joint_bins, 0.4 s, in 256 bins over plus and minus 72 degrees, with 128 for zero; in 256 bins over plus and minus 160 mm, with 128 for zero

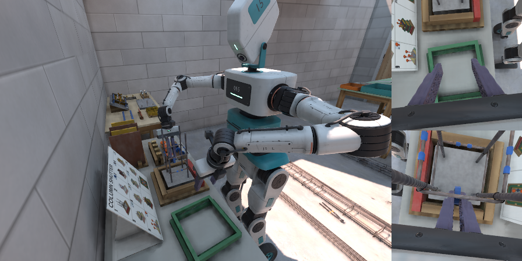R joints 87 44 -108 99 99 -55 -43, 458 -135 860, -1 34 -94, 100 3 0, 11. L joints 104 70 -113 111 111 -62 -50, 423 242 960, 5 -42 -91, -99 -11 0, 60. Torso joints 400. Base. Camera 632 719 1439, -32 -84 -44, -93 37 -3

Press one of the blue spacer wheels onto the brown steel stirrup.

128 128 128 128 128 128 128 51 128 128 128 128 128 128 128 119 128 128 128 128
